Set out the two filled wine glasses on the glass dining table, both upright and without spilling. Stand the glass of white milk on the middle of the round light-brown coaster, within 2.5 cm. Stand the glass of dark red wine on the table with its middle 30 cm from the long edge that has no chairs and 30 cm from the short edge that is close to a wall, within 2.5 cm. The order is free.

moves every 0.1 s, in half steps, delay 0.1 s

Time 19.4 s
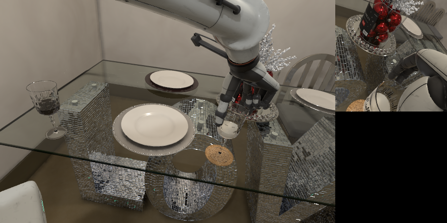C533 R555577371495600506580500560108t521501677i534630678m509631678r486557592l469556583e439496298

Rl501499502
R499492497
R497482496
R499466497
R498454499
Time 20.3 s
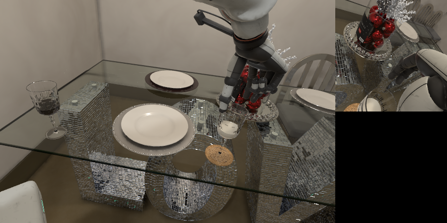C533 R555564371496600506580500560108t521501677i534631678m509631678r486557594l470555585e438495298

R498490499
hold
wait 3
R496498500
R488498501
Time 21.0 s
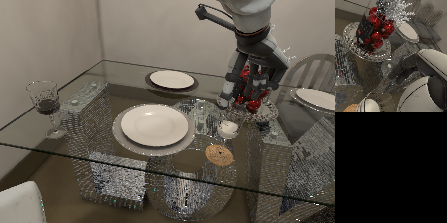C533 R555562371495600506580500560108t521501677i534631678m509631678r486557594l470555585e438495298

R480496503500498500500
R472496506500496500500
R464496509500496500500
R456494511500494500500
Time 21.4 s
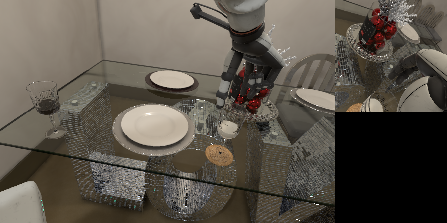C533 R551562372495600506579500561108t521501677i534631678m509631678r486557594l470555585e435495297

R446496513500494500500
R440496517499492502500
R431494521499492502500
R426492523500490500500
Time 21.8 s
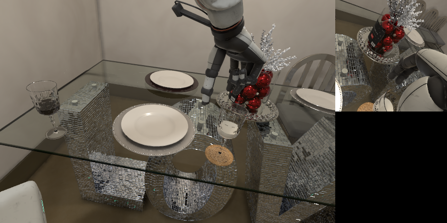C533 R540561375495600505576500565108t521501677i534631678m509631678r486557594l470555585e428493294

R419492522500490500500
R414490524501490503500
R412490523501490503500
R412492523499488502500
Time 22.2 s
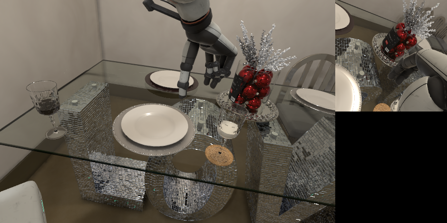C533 R523560381495600505571500570108t521501677i534631678m509631678r486557594l470555585e418491289

R410494522499488502500
R411492520501490503500
R412492518501490503500
R411494515499488502500
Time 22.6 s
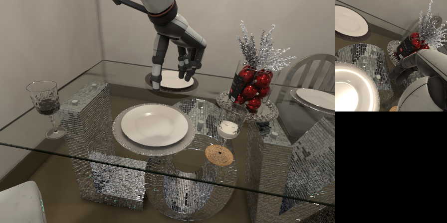C533 R503559386495600505566500576108t521501677i534631678m509631678r486557594l470555585e410490283

R410496515499488502500
R410494513501488503500
R411494511501488503500
R412496509500490504500
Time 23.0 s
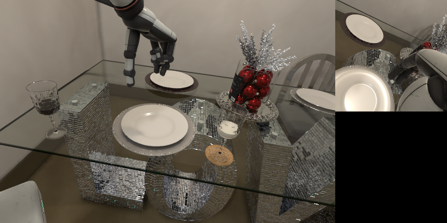C533 R484558389495600504559500581108t521501677i534631678m509631678r486557594l470555585e404491275

R410498508500490504500
R410498506499488502500
R408498505499488502500
R407500502501488503500
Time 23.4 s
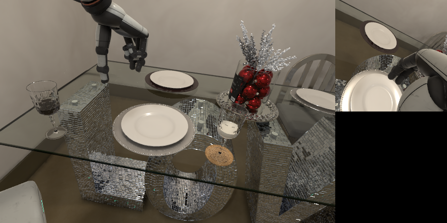C533 R464557391495600503552500585108t521501677i534631678m509631678r486557594l470555585e402492266

R410500501501490503500
R410500497500490504500
R409500494500488504500
R409502490499488502500
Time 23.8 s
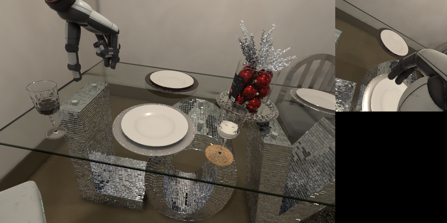C533 R443557392494600503545500589108t521501677i534631678m509631678r486557594l470555585e404494258

R407500489499488502500
R409500490500488504500
R413502490500488504500
R416508489498490504500
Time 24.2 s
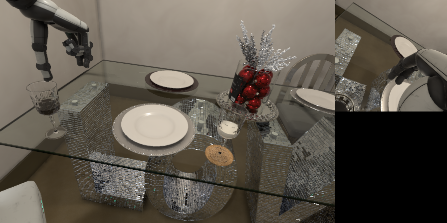C533 R423558390494600503537500593108t521501677i534631678m509631678r486557594l470555585e410496252

R422518490498490504500
R441534492
R462548494
R481554497
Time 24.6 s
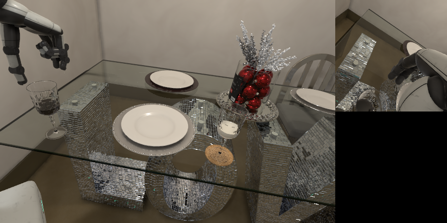C533 R407562387494600502531500595108t521501677i534631678m509631678r486557594l470555585e416497251

R496554500
R502546501
R503536499
R503524499
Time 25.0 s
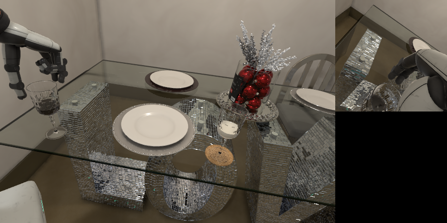C533 R404574387493600501531501595108t521501677i534631678m509631678r486557594l470555585e417496252

R501518498
R500510500
R500506500
hold
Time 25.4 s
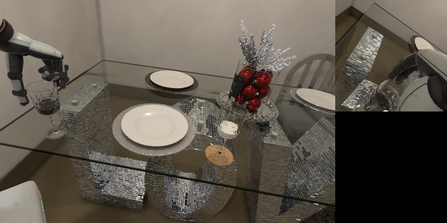C533 R404578388492600501531501595108t521501677i534631678m509631678r486557594l470555585e417496253

hold
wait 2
R503500499
R505500498
hold
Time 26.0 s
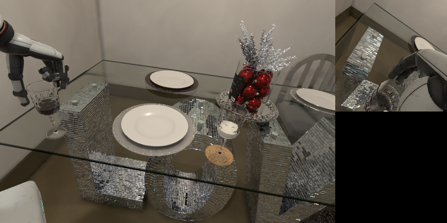C533 R404579388492600502531501595108t521501677i534631678m509631678r486557594l470555585e417496253

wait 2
Rt500504500i500496500m500495500
hold
Ri500496500m500495500
Rt500504500i500496500m500495500
